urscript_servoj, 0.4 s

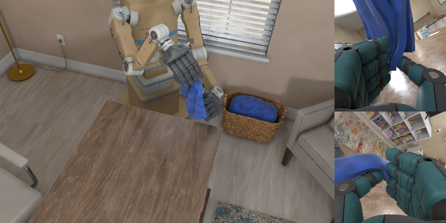R joints 71 21 91 25 -95 35, 774 -134 1153, 82 24 -53, 58 -28 77, 0, tips 0 -25 177, 43 2 183, 14 2 183, -14 2 183, -43 1 183. L joints 46 0 47 128 -45 -64, 781 -55 891, 59 -73 34, -50 -66 -55, 9, tips 0 25 180, 43 -10 184, 14 -10 184, -14 -10 184, -43 -10 184. Torso joints 367. Camera 1728 -751 2145, -61 31 -73, 45 89 0
servoj([1.2403, 0.3626, 1.5967, 0.4345, -1.6635, 0.6144]) # right
rq_move(255) # right
set_thumb([0.000, -0.025, 0.177]) # right
set_index([0.043, 0.002, 0.183]) # right
set_middle([0.014, 0.002, 0.183]) # right
set_ring([-0.014, 0.002, 0.183]) # right
set_little([-0.043, 0.001, 0.183]) # right
servoj([0.7981, 0.0057, 0.8232, 2.2259, -0.7901, -1.1149]) # left
rq_move(240) # left
set_thumb([0.000, 0.025, 0.180]) # left
set_index([0.043, -0.010, 0.184]) # left
set_middle([0.014, -0.010, 0.184]) # left
set_ring([-0.014, -0.010, 0.184]) # left
set_little([-0.043, -0.010, 0.184]) # left
set_torso([0.367])

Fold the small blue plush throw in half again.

servoj([1.2405, 0.3630, 1.5969, 0.4352, -1.6636, 0.6158]) # right
set_thumb([0.000, -0.008, 0.171]) # right
set_index([0.043, -0.007, 0.179]) # right
set_middle([0.014, -0.007, 0.179]) # right
set_ring([-0.014, -0.007, 0.179]) # right
set_little([-0.043, -0.007, 0.179]) # right
rq_move(255) # left
set_thumb([0.000, 0.019, 0.180]) # left
set_index([0.043, -0.004, 0.183]) # left
set_middle([0.014, -0.004, 0.183]) # left
set_ring([-0.014, -0.004, 0.183]) # left
set_little([-0.043, -0.004, 0.183]) # left
